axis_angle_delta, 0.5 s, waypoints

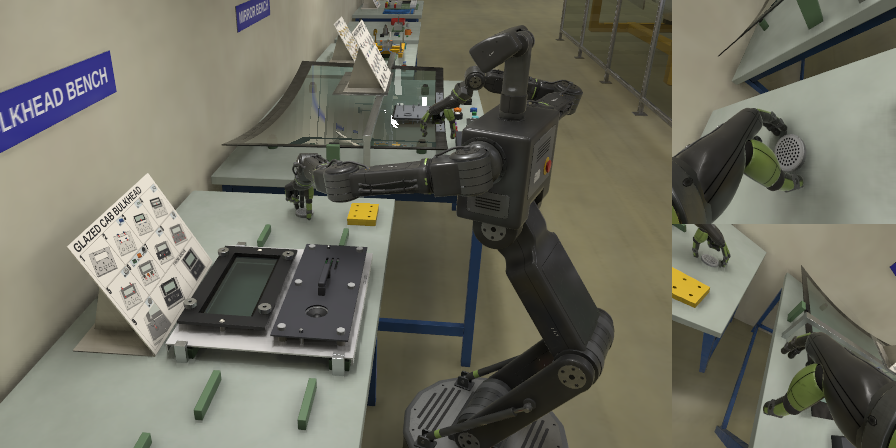R 379 -398 197, 0 0 -100, 98 18 0, 81, tips 15 -1 125, 24 94 126, 7 95 125, -10 40 66, -21 40 59. L 650 32 17, 0 0 -100, -81 59 0, 74, tips 15 -2 125, 23 -91 125, 6 -92 125, -10 -40 66, -21 -39 59. Base. Camera -417 1529 846, 48 -76 -43, -85 -53 -1

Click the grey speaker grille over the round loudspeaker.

right position: 0.0 0.0 0.0; gripper: 8.1; thumb: 0.0 -0.1 0.0; middle: 0.0 0.0 0.0; ring: 0.0 0.0 0.0; little: 0.0 0.0 0.0
left position: 0.0 0.0 0.0; gripper: 5.1; thumb: 0.0 -1.0 0.0; index: 0.0 1.3 0.0; middle: 0.0 1.3 0.0; ring: 0.0 0.0 0.0; little: 0.0 -0.1 0.0
base: 0.0 0.0 0.0
